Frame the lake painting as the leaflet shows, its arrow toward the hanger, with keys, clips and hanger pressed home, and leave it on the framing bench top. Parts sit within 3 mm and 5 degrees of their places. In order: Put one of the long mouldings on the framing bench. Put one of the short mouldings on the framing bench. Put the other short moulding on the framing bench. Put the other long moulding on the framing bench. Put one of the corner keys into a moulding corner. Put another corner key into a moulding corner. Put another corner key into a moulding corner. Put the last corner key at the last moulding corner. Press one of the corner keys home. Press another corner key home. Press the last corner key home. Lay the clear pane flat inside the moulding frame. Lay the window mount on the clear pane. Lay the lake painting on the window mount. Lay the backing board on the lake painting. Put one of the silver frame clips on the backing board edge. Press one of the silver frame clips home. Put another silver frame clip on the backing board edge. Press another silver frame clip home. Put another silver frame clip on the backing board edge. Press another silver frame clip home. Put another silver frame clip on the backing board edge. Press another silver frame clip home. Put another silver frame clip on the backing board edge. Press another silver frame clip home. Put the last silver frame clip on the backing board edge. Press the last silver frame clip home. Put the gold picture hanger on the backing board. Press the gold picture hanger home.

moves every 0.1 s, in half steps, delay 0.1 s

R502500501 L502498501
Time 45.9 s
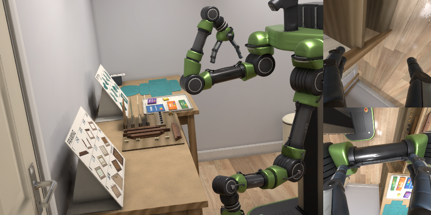C516 R570592758501600500403500476126t500425646i512574647m488574647e525617746 L533743591461588473587545519126t500575645i512426647m488426647e614695647

L501490498498496504500
L503480493495492507500
L504466485493482512500
L510456476490474518500
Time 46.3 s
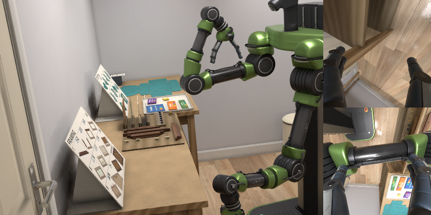C516 R570592758501600500403501476126t500425646i512574647m488574647e525617746 L534740590459586469585548521126t500575645i512426647m488426647e614695648

L513452469491466520500
L517452466492464523500
L519454465495462522500
L523458466495462522500
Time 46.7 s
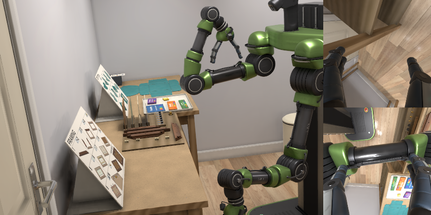C516 R570592758501600500403501476126t500425646i512574647m488574647e525617746 L535733585457580459575557533126t500575645i512426647m488426647e617696648

L526460465498460521500
L528462466499460522500
L531464468502460520500
L533466469502460520500
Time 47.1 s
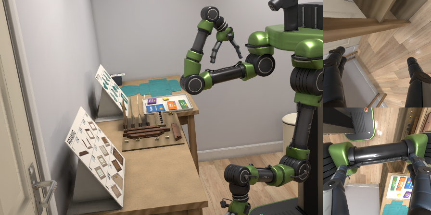C516 R570592758501600500403501476126t500425646i512574647m488574647e525617746 L539727579458575448559566547126t500575645i512426647m488426647e619697648

L535466469502460520500
L535468469504460521500
L537468470505460519500
L540470472507460520500
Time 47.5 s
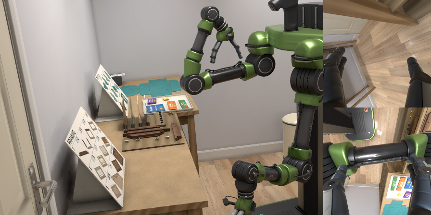C516 R570592758501600500403501476126t500425646i512574647m488574647e525617746 L545722573462571441538570560126t500575645i512426647m488426647e622697648

L542472474507462518500
L543472475507462518500
L543474477509462519500
L544476480509460519500
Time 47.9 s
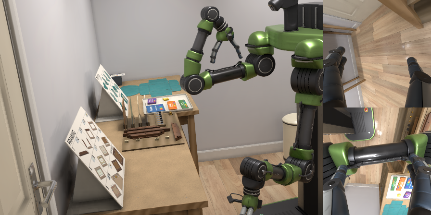C516 R570592758501600500403501476126t500425646i512574647m488574647e525617746 L552717569468570436517570569126t500575645i512426647m488426647e624698648

L543478481509460519500
L545478482510460517500
L544478484512460518500
L545478487512462518500
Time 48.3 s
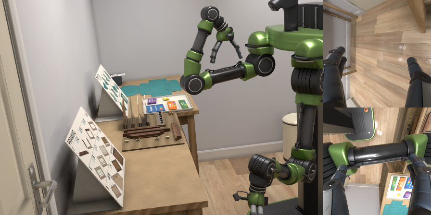C516 R570592758501600500403501476126t500425646i512574647m488574647e525617746 L559714565476571434493567574126t500575645i512426647m488426647e626698647

L544480489512462518500
L543480490512462518500
L544482493514462517500
L543482497514462517500
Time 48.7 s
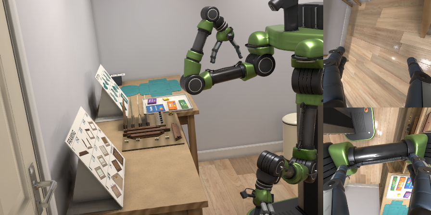C516 R570592758501600500403501476126t500425646i512574647m488574647e525617746 L566711563483574435470559575126t500575645i512426647m488426647e628698647

L542484499514462517500
L541486500514460517500
L540486502517462516500
L540486502517462516500
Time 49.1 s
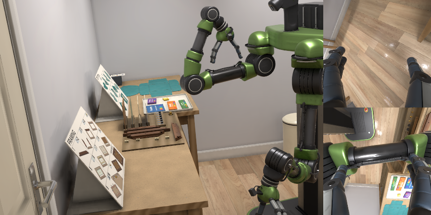C516 R570592758501600500403501476126t500425646i512574647m488574647e525617746 L574708563490579439446547570126t500575645i512426647m488426647e630699647

L539486506517462516500
L538486508517462516500
L536486511520462515500
L534486512520464515500
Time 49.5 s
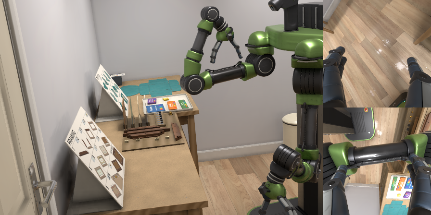C516 R570592758501600500403501476126t500425646i512574647m488574647e525617746 L579706564495583445430537562126t500575645i512426647m488426647e632699647

L533488514520464513500
L530490515520464513500
L530490517520462513500
L526490520520462513500
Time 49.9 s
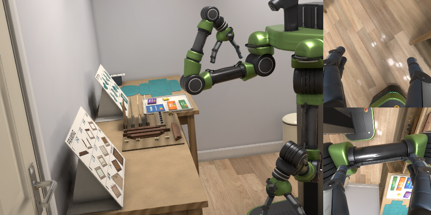C516 R570592758501600500403501476126t500425646i512574647m488574647e525617746 L584705566499589454416524549126t500575645i512426647m488426647e633699647

L525490524522464514500
L522490525523464512500
L519490526523464512500
L518490525524464510500
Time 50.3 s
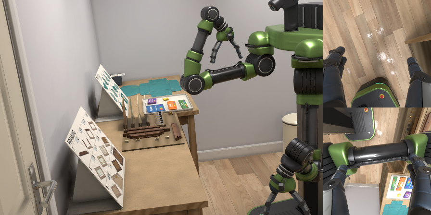C516 R570592758501600500403501476126t500425646i512574647m488574647e525617746 L589703570501595468405511530126t500575645i512426647m488426647e634699647

L515490526524464510500
L512490527526464511500
L509492530527466509500
L509492530527466509500
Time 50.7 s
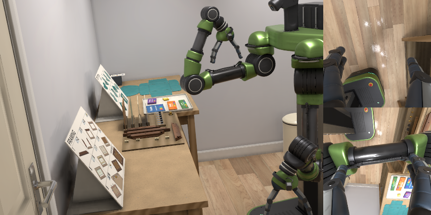C516 R570592758501600500403501476126t500425646i512574647m488574647e525617746 L591702575500598482401502511126t500575645i512426647m488426647e635699647

L505494528525468507500
L503494528522470505500
L501496522518476503500
L499496517514482504500
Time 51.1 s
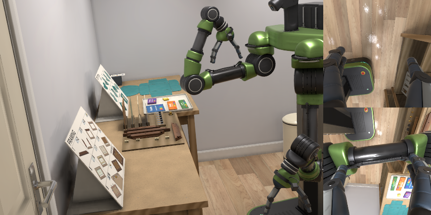C516 R570592758501600500403501476126t500425646i512574647m488574647e525617746 L591702579499600495400499494126t500575645i512426647m488426647e635699647

L500498511
L499498506504494502500
hold
hold
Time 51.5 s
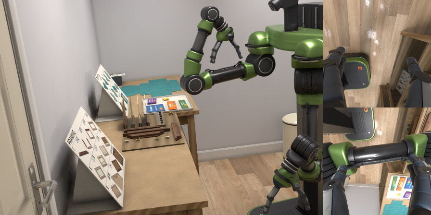C516 R570592758501600500403501476126t500425646i512574647m488574647e525617746 L591701581498600498401498489126t500575645i512426647m488426647e635699647

hold
hold
hold
L504498502
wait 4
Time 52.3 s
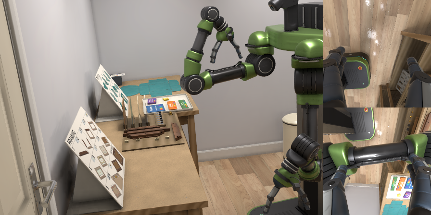C516 R570592758501600500403501476126t500425646i512574647m488574647e525617746 L591701581498600498401498489126t500575645i512426647m488426647e635699647

R503496503 L501496503
R503490503e499492502 L501490503e498492499
R501482503e500484500 L501480503e498482499
R501472503e500474500 L500470500e498470499
R502462501e500464500 L500460500e500458500
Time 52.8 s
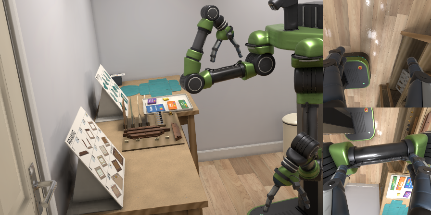C516 R570590758501600500403501476126t500425646i512574647m488574647e525614746 L591699581498600498401498489126t500575645i512426647m488426647e635697647

R504450502e500454500 L502450501e498450499
R504442502e500444500 L502440501e498446495
R501436503e500438500 L502434501e497444492
R501436503e500438500 L502434501e497444492
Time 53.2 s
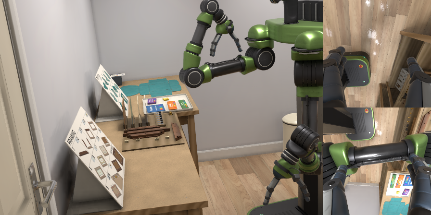C516 R570581758501600500403501476126t500425646i512574647m488574647e525606746 L591690581498600498401498489126t500575645i512426647m488426647e635689646

R501440503e500442500 L501440503e497444497
R501444503e500446500 L501444503e498446499
R502446501e500448500 L501444503e499446497
R502448501e500450500 L502446501e498446499
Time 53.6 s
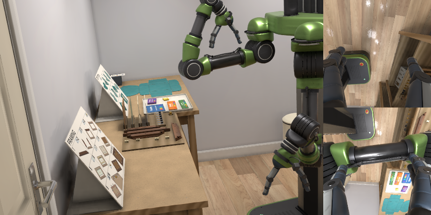C516 R570572758501600500403501476126t500425646i512574647m488574647e525598746 L591682581498600498401498489126t500575645i512426647m488426647e635682646

R504446502e500448500 L502444501e499446497
R503448503e500450500 L502446501e500446500
R503444503e499446502 L501444503e499446497
R501446503e500448500 L501444503e499446497
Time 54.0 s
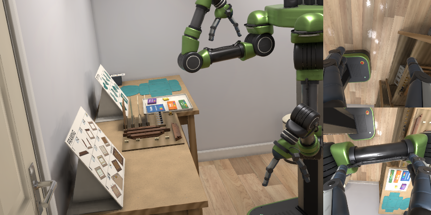C516 R570564758501600500403500476126t500425646i512574647m488574647e525589746 L591673581498600498401498489126t500575645i512426647m488426647e635673646

R501446503e500450500 L501446503e498446499
R501448503e500452500 L502446501e500446500
R504448502e500452500 L502448501e500446500
R504450502e500452500 L502448501e500446500
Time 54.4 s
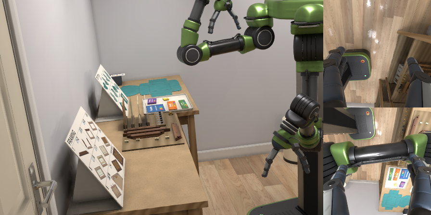C516 R570555758501600500403501476126t500425646i512574647m488574647e525581746 L591664581498600498401498489126t500575645i512426647m488426647e635665646

R504446502e500448500 L501444503e498446499
R501446503e500450500 L501444503e498446499
R501444503e500446500 L501442503e499446497
R501446503e500450500 L502446501e498446499
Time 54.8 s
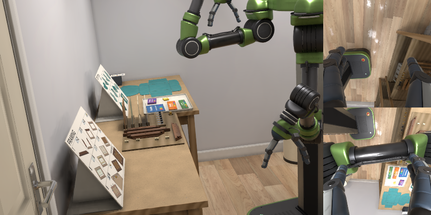C516 R570545758501600500403501476126t500425646i512574647m488574647e525570746 L591654581498600498401498489126t500575645i512426647m488426647e635654646

R503446503e500448500 L502446501e499446497
R503450503e500452500 L502448501e500446500
R503446503e500448500 L502444501e498446499
R501446503e500450500 L501446503e500446500
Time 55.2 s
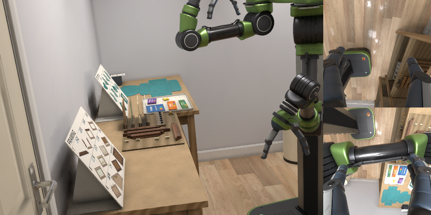C516 R570536758501600500403501476126t500425646i512574647m488574647e525561746 L591646581498600498401498489126t500575645i512426647m488426647e635645646

R502444501e500448500 L501444503e499446497
R502450501e500452500 L501448503e500448500
R504448502e500452500 L502446501e498448499
R503448503e500450500 L502446501e498446499
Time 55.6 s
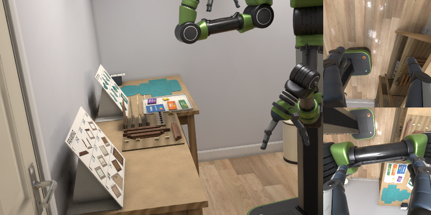C516 R570528758501600500403501476126t500425646i512574647m488574647e525553746 L591637581498600498401498489126t500575645i512426647m488426647e635636646

R503446503e500448500 L502446501e500446500
R503450503e500454500 L501450503e501446503
R501458503e502462501 L501458503e501448507
R501468503e502472501 L501468503e501458507
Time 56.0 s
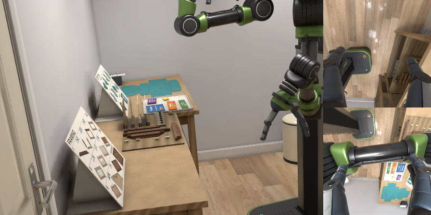C516 R570520758501600500403501476126t500425646i512574647m488574647e525546746 L591630581498600498401498489126t500575645i512426647m488426647e635630646

R501480503 L502478501e500472504
hold
hold
hold
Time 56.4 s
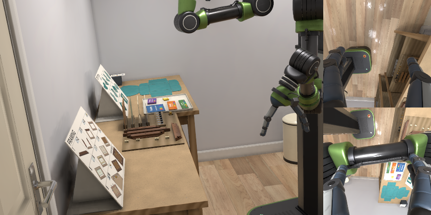C516 R570517758501600500403501476126t500425646i512574647m488574647e525542746 L591626581498600498401498489126t500575645i512426647m488426647e635624647

hold
B504501499
B511502496
L499498502 B521504491
B531506487
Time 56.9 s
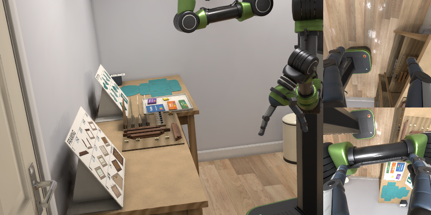C516 R568517757500600500403500477126t500425646i512574647m488574647e521542745 L587626580498600498401497490126t500575645i512426647m488426647e630624645

B540508484
B547509482
B552510480
B556511478
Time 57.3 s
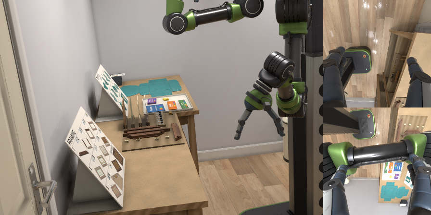C516 R553517754501600500402500482126t500425646i512574647m488574647e510542744 L565626576498600498400498494126t500575645i512426647m488426647e616624640

B558511477
B558511477
B556510478
B552510479
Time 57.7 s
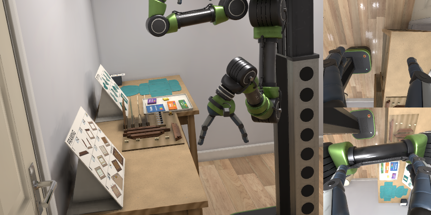C516 R531517749501600500401501489126t500425646i512574647m488574647e485542743 L530626571498600499400498502126t500575645i512426647m488426647e582624631

B547509481
B540508484
B532506488
B523505491
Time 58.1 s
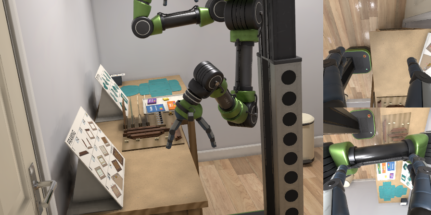C516 R516517747501600500400501493126t500425646i512574647m488574647e470542744 L507626569498600499400498506126t500575645i512426647m488426647e562624627

B513503495
hold
hold
hold
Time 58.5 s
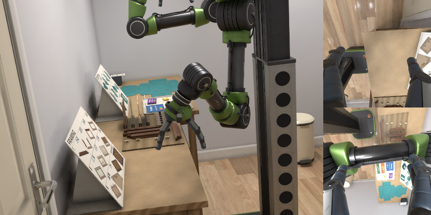C516 R514517747501600500400501494126t500425646i512574647m488574647e467541744 L503626569498600499400498507126t500575645i512426647m488426647e558624627

hold
hold
hold
hold
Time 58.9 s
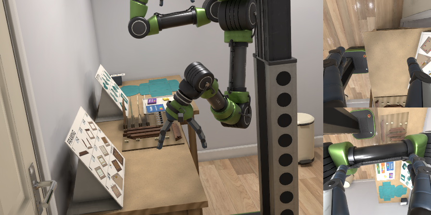C516 R514517747501600500400501494126t500425646i512574647m488574647e468542744 L503626569498600499400498507126t500575645i512426647m488426647e558624626

hold
hold
hold
R503502503501498498500
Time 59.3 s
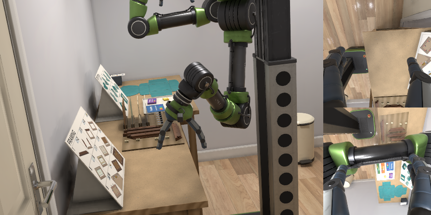C516 R514517747500600500400500494126t500425646i512574647m488574647e468542744 L503626569498600499400498507126t500575645i512426647m488426647e558624626

R505504509502498494500
R510506513502494490500
R517510521504492486500
R523512527506490481500
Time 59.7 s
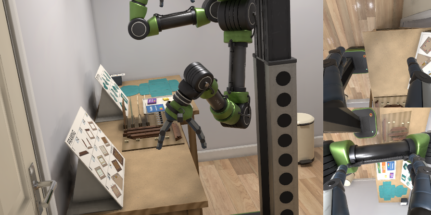C516 R515518748504600501400504493126t500425646i512574647m488574647e468543744 L503626569498600499400498507126t500575645i512426647m488426647e558624626

R526514535508488475500
R529516543511484470500
R532516551512482466500
R536514557512478462500
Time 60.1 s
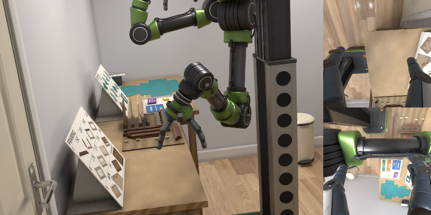C516 R519520754518598506403518486126t500425646i512574647m488574647e469550746 L503626569498600499400498507126t500575645i512426647m488426647e558624626

R538510562513478455500
R543504562513478449500
R549494554509480439500
R555480535505484428500
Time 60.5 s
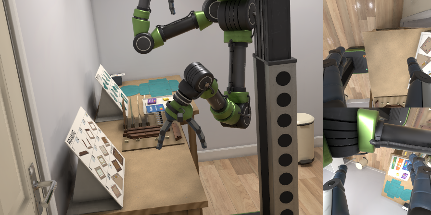C516 R526522764541590516413543476126t500425646i512574647m488574647e471561750 L503626569498600499400498507126t500575645i512426647m488426647e558624626

R554462517500490415500
R549446504496496407500
R537432494495502400500
R520422489495506395500
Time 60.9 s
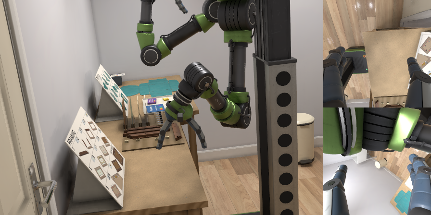C516 R535515767576562518444577471126t500425646i512574647m488574647e478577751 L503626569498600499400498507126t500575645i512426647m488426647e558624626

R501414483495510391500
R475410478496514387500
R449412472500518384500
R421420466503520382500
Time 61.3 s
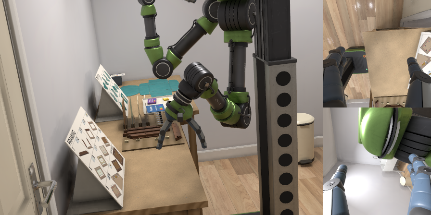C516 R535500763599507512497595470126t500425646i512574647m488574647e491595752 L503626569498600499400498507126t500575645i512426647m488426647e558624626

R394434459507524379500
R368454452511526378500
R347480445518528377500
R331512438524530378500
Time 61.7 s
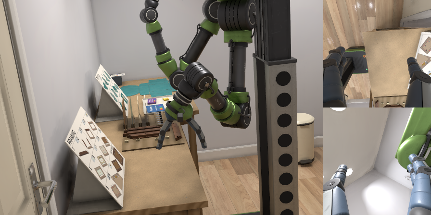C516 R518488756582443499554578469126t500425646i512574647m488574647e510611752 L503626569498600499400498507126t500575645i512426647m488426647e558624626

R322548432531528378500
R320588427537526379500
R327628426543522381500
R343668424549518382500
